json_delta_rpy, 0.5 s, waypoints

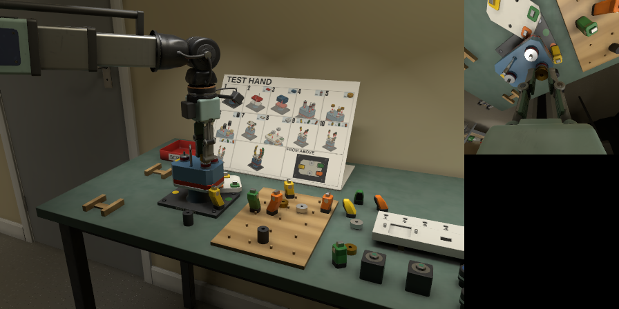R 553 -375 143, -1 1 -100, -47 -88 0, 22. Base. Camera -176 -850 456, 82 45 -35, 47 -88 -2

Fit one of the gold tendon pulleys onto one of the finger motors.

{"arm": {"position": {"x": 0.0, "y": 0.0, "z": -8.0}, "grip": 0.01}, "base": {"forward": 0.0, "left": 0.1, "turn_left": 0.0}}
